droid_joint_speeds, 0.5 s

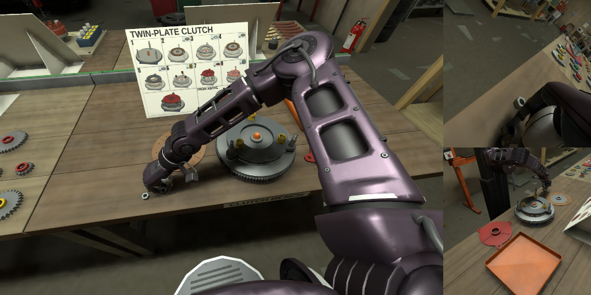R joints 102 14 -126 110 97 -19 -8, 379 95 866, 0 0 -100, -7 100 0, 6, tips 13 26 104, 13 53 105, 5 37 62, -8 34 56, -18 33 50. Torso joints 630. Base. Head -13 52. Camera 124 -18 1344, 60 -14 -79, -23 -97 0

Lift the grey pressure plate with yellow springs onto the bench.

[0.00, 0.00, 0.00, 0.00, 0.00, 0.00, 0.00, 1.00, 0.000, 0.008, -0.003, 0.001, -0.009, -0.003, 0.000, 0.000, -0.009, 0.000, 0.000, -0.007, 0.003, 0.000, -0.006, 0.000, 0.000, 0.000, 0.000, 0.00, 0.00]
